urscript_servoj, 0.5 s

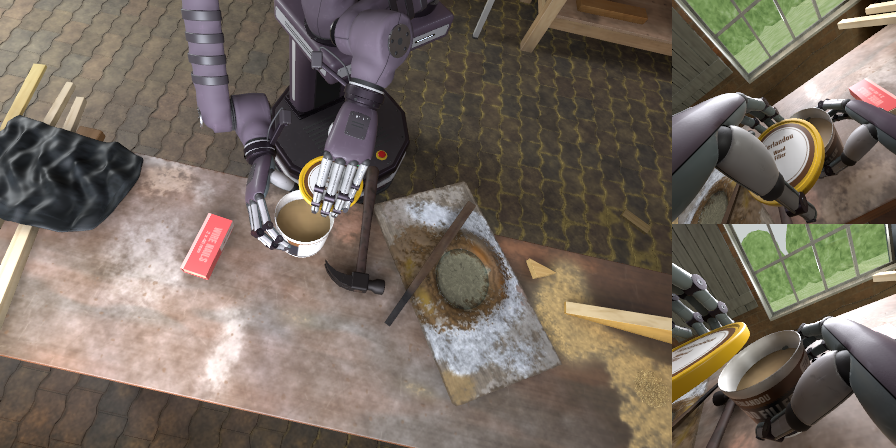R joints 76 24 21 113 129 47 -108, 552 -546 69, 86 29 -42, 40 -89 21, 97, tips 12 -10 140, 21 103 141, 4 100 141, -14 95 136, -27 99 121. L joints -43 74 37 55 -74 42 47, 534 -481 152, 6 -18 -98, -67 72 -17, 114, tips 14 17 140, 21 -112 139, 4 -113 140, -13 -111 136, -28 -106 121. Torso joints 416. Camera 821 -729 757, -30 31 -90, 55 83 10
servoj([1.3341, 0.4233, 0.3716, 1.9736, 2.2493, 0.8122, -1.8867]) # right
rq_move(39) # right
set_thumb([0.012, -0.010, 0.140]) # right
set_index([0.021, 0.103, 0.141]) # right
set_middle([0.004, 0.100, 0.141]) # right
set_ring([-0.014, 0.095, 0.136]) # right
set_little([-0.027, 0.099, 0.121]) # right
servoj([-0.7441, 1.2839, 0.6528, 0.9514, -1.2968, 0.7308, 0.8124]) # left
rq_move(0) # left
set_thumb([0.014, 0.017, 0.140]) # left
set_index([0.021, -0.112, 0.139]) # left
set_middle([0.004, -0.113, 0.140]) # left
set_ring([-0.013, -0.111, 0.136]) # left
set_little([-0.028, -0.106, 0.121]) # left
set_torso([0.416])

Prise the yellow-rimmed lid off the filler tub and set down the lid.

servoj([1.3257, 0.5150, 0.3687, 1.6604, 2.2589, 0.6380, -1.7698]) # right
rq_move(73) # right
set_thumb([0.020, 0.019, 0.141]) # right
set_index([0.021, 0.084, 0.141]) # right
set_middle([0.005, 0.091, 0.141]) # right
set_ring([-0.013, 0.094, 0.136]) # right
servoj([-0.7764, 1.3185, 0.6205, 0.9052, -1.2863, 0.7453, 0.9681]) # left
rq_move(34) # left
set_thumb([0.014, -0.011, 0.145]) # left
set_index([0.020, -0.097, 0.142]) # left
set_middle([0.006, -0.095, 0.141]) # left
set_ring([-0.012, -0.104, 0.138]) # left
set_little([-0.028, -0.108, 0.120]) # left
